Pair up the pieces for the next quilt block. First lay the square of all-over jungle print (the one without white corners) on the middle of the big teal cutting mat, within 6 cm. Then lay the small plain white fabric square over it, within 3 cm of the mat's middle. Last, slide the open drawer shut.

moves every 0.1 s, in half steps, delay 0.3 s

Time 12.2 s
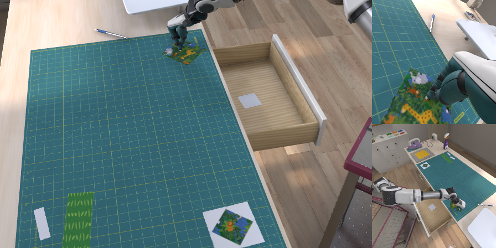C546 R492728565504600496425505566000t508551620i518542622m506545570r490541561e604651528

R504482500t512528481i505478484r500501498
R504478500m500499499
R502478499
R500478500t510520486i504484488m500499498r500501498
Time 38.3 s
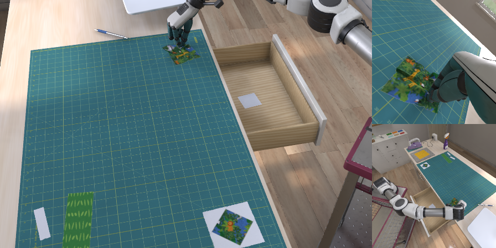C546 R494726568498600499410498456000t514542626i516553626m506544574r490540566e602679539

hold
Rm500500497r500500497
R504494500m500500497r500500497
R504492499t502511497m500500497r500500497
R504488499m500500497r500500497
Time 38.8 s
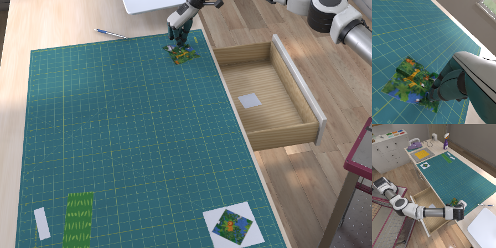C546 R494726568498600499410498456000t514544625i516554626m506544572r490540564e602679539

R503488501m500500497r500501497
R503486501i502490497m500500497
R502486499m500500497
R504484499t501502499i500497499r500501499
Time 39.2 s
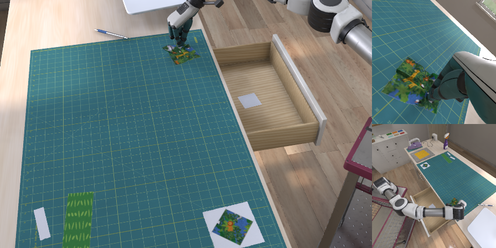C546 R494725567498600499410498456000t514544625i516554626m506544569r490540560e603679539

R504484500t501499499i500498500m500499502r500500503
R503486501t501499499m500499505r500499505
Rm500499506r500499506
Rt501506497i501494498m500500503r500499503
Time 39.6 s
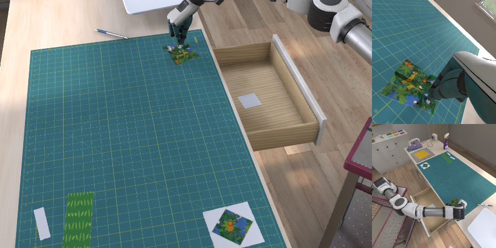C546 R494723568498600499410498457000t514543626i517554626m506545566r490542558e602678538

Rt501506498m500500499r500500499
hold
R506496498m500500498r500501498
R509496495500502500500
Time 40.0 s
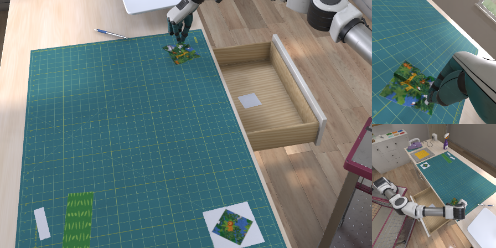C546 R494722568498600499410498456000t514542624i517553626m506544571r490540564e602677538

R511496494500506500500m500500499r500500499
R514496491500508500500t501505498i501496499r500500499
R517494487500510500500
R519496482501512502500
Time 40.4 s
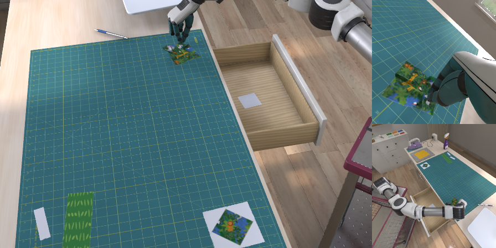C546 R494722567498600499410498457000t514541625i517552626m506544569r490541561e603677539

R522498479501514502500
R524498478498514501500
R521502482498514501500
R518510485501514502500t501504498
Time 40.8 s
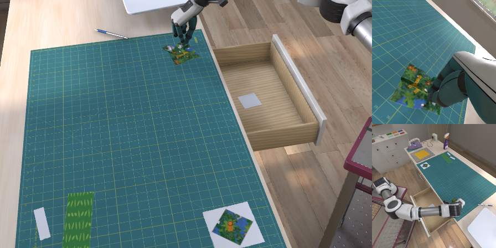C546 R497722564498600500406498465000t514542624i517553626m506544569r490541561e611673542

R515516488501514502500
R509514495498512501500
R504512499498508501500
R502510499500506500500
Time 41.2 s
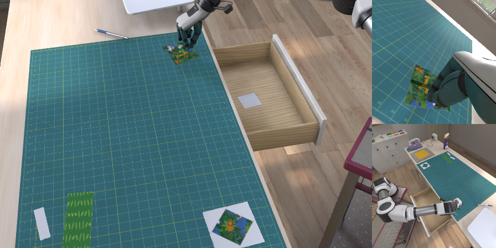C546 R501724560497600500403498475000t514541624i517552626m506544569r490541561e619668544

R504504500t501511498i501495498
R504500500500502500500t501513498i501493497m500500498r500500499
Rm500500497r500501498
R505498502r500501498
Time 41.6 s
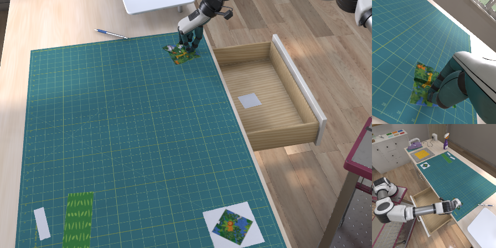C546 R501727559497600500402497481000t514541624i517552626m506544569r490541561e621666544

R510498503i501491497m500501498r500501498
R514498503t502510497
R518498504i501489496
R520498503
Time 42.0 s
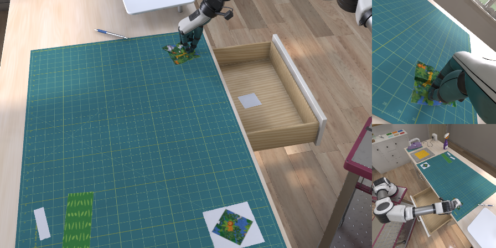C546 R502727560497600500402497482000t514545625i517554626m506544566r490542559e622666544

R520498503
R520498503i501489497
R518498504
R516500503
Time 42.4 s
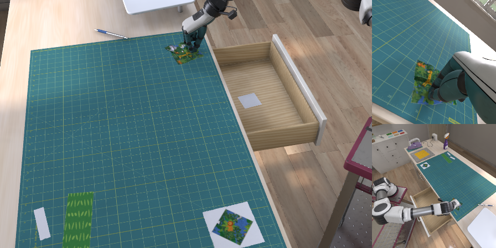C546 R505727560497600500402497482000t514545625i517554626m506545565r490543558e625665545

R513498501
hold
R507498502
hold
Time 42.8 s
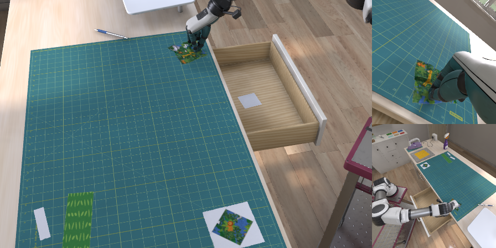C546 R508727561497600500402497482000t513545625i517554626m506545565r490543558e628664545

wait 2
R504498500
R509498501
R513498501
R516500503
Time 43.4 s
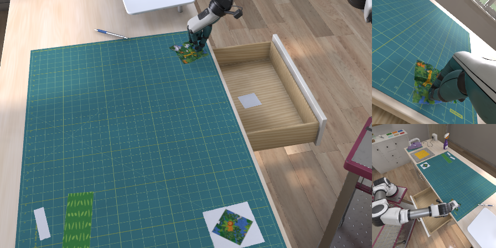C546 R509727561497600500402497482000t513545625i517554626m506545565r490543558e629664545

R518500502
R520500503
R520500503
R518500504
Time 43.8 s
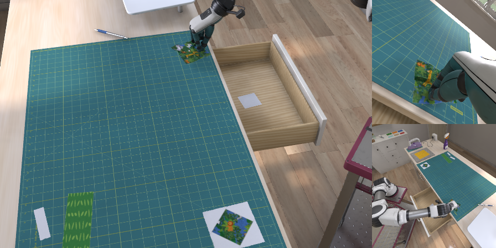C546 R511727561497600500402497482000t513545625i517554626m506545565r490543558e631664546

R520500503
R521500505
R519498506
R517498504
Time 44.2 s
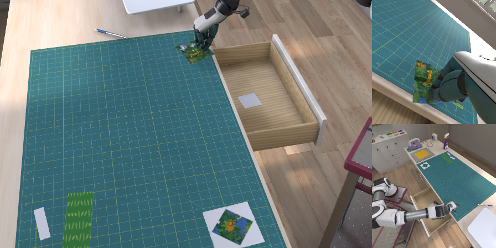C546 R515727562497600500402497482000t513545625i517554626m506545565r490543558e634663546

R513496501
R511496500
hold
R504496500
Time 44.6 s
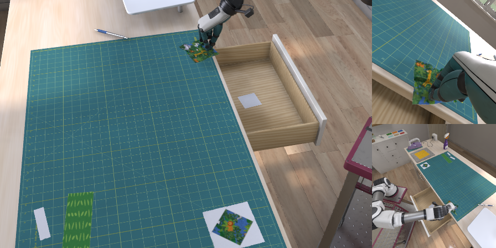C546 R518727563497600500402497482000t513545625i517554626m506545565r490543558e637663547

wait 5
Rt502499499i500498499m500499503r500499503
Rt502498499m500499505r500498505
Rt502501498i501497499m500499506r500498505
Rr500499504
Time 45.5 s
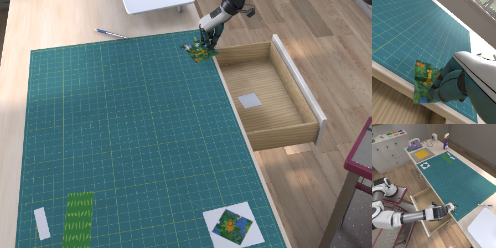C546 R519727563497600500402497482000t513544625i517554626m506545565r490542558e638662547

Rt501503499i500501500m500500503
Ri500501500
Rr500500501
hold
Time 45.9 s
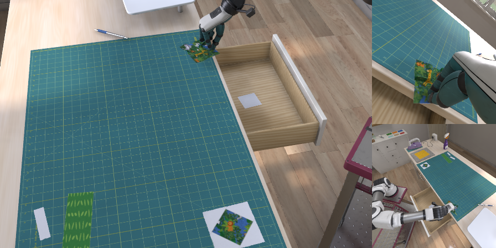C546 R519727563497600500402497482000t513540624i518550625m506543572r490540564e638662547

Rm500500501
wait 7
Ri500502500
hold
Rt501503499
hold
hold
Rt501504499
hold
hold
hold
Rt501503499
hold
hold
hold
Rt501504499m500500499
hold
hold
hold
Rt501503499
hold
hold
hold
Rt501504499r500500499
hold
hold
hold
Rt501503499
hold
R504498500
R507498502t501504499
R510498503m500500499
R511498502t502511498i501497499r500500499
